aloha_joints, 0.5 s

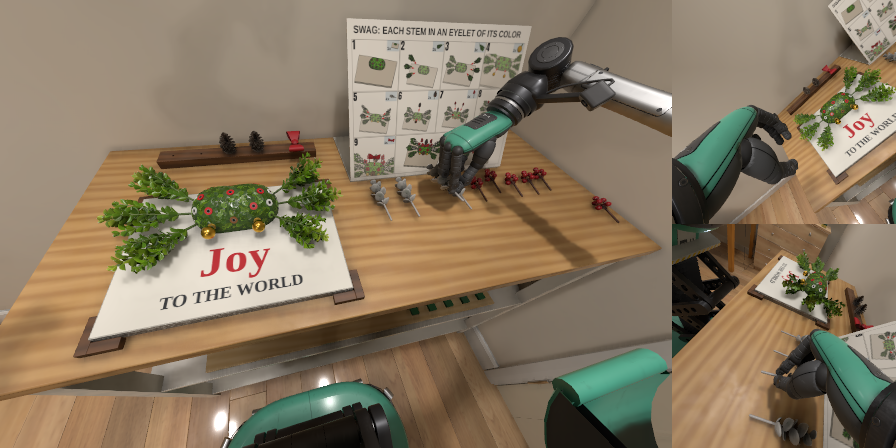R joints 119 74 -103 86 134 -92 -68, 466 -345 867, -27 2 -96, 7 100 0, 0, tips 15 38 125, 17 51 125, 7 45 64, -10 42 57, -22 41 52. L joints 147 81 -63 133 112 -103 48, 325 235 1122, 9 -1 -100, -98 18 -9, 30, tips 15 -25 125, 24 -70 125, 7 -70 125, -10 -41 66, -22 -39 60. Torso joints 130. Base. Head -14 36. Camera 205 -21 1155, 59 -20 -79, -23 -97 7
[2.566, 1.418, -1.097, 2.326, 1.957, -1.803, 0.835, 0.31, 0.015, -0.025, 0.125, 0.024, -0.070, 0.125, 0.007, -0.070, 0.125, -0.010, -0.041, 0.066, -0.022, -0.039, 0.060, 2.084, 1.286, -1.800, 1.501, 2.330, -1.610, -1.191, 0.00, 0.015, 0.038, 0.125, 0.017, 0.051, 0.125, 0.007, 0.045, 0.064, -0.010, 0.042, 0.057, -0.022, 0.041, 0.052, 0.130, 0.000, 0.000, 0.000, -0.246, 0.629]

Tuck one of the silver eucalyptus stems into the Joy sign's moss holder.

[2.566, 1.417, -1.097, 2.326, 1.957, -1.803, 0.835, 0.31, 0.015, -0.025, 0.125, 0.024, -0.070, 0.125, 0.007, -0.070, 0.125, -0.010, -0.041, 0.066, -0.021, -0.039, 0.060, 2.135, 1.364, -1.750, 1.709, 2.263, -1.428, -0.900, 0.00, 0.016, 0.048, 0.121, 0.018, 0.047, 0.123, 0.007, 0.044, 0.065, -0.010, 0.042, 0.057, -0.021, 0.041, 0.052, 0.130, 0.000, 0.000, 0.000, -0.247, 0.629]
